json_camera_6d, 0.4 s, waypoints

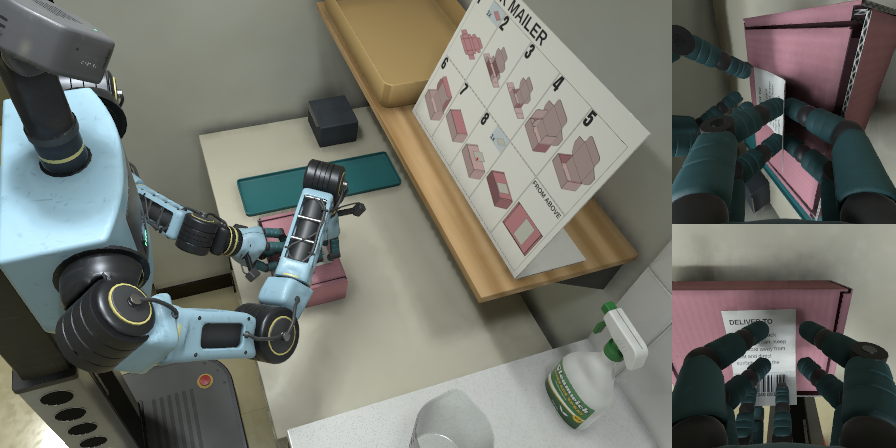R -35 56 1227, -6 63 78, 31 75 -58, 24, tips 19 -20 131, 19 20 131, -19 20 131, -19 -20 131. L -109 65 1235, 71 20 67, -62 63 47, 0, tips 18 6 130, 19 -6 130, -19 -7 130, -19 5 130. Base. Camera 1906, 6 -63 -78
{"right": {"position": [-0.035, 0.056, 1.227], "rotation": [0.949, -0.205, 0.241, 0.310, 0.751, -0.583], "gripper": 0.024, "thumb": [0.019, -0.020, 0.131], "index": [0.019, 0.020, 0.131], "middle": [-0.019, 0.020, 0.131], "ring": [-0.019, -0.020, 0.131]}, "left": {"position": [-0.109, 0.065, 1.235], "rotation": [0.328, 0.750, -0.574, -0.622, 0.629, 0.467], "gripper": 0.000, "thumb": [0.018, 0.006, 0.130], "index": [0.019, -0.006, 0.130], "middle": [-0.019, -0.007, 0.130], "ring": [-0.019, 0.005, 0.130]}, "base": [0.000, 0.000, 0.000]}

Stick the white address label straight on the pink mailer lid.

{"right": {"position": [-0.047, 0.057, 1.262], "rotation": [0.949, -0.210, 0.235, 0.310, 0.751, -0.583], "gripper": 0.024, "thumb": [0.019, -0.020, 0.131], "index": [0.019, 0.020, 0.131], "middle": [-0.019, 0.020, 0.131], "ring": [-0.019, -0.021, 0.131]}, "left": {"position": [-0.111, 0.067, 1.237], "rotation": [0.328, 0.750, -0.574, -0.649, 0.621, 0.440], "gripper": 0.000, "thumb": [0.018, 0.000, 0.127], "index": [0.019, 0.005, 0.124], "middle": [-0.019, 0.004, 0.125], "ring": [-0.019, -0.005, 0.125]}, "base": [0.000, 0.000, 0.000]}
